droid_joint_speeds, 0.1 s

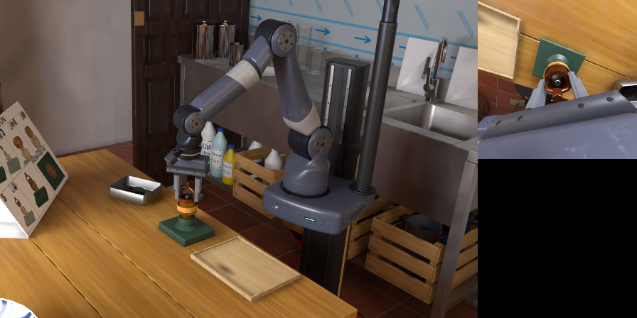R joints 21 33 90 0 58 135, 470 -159 118, 0 0 -100, 40 -92 0, 45. Torso joints 463. Camera 1556 733 786, -77 -52 -36, -57 82 6

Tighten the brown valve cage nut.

[0.00, 0.00, 0.00, 0.00, 0.00, 0.00, 0.70, 0.000]
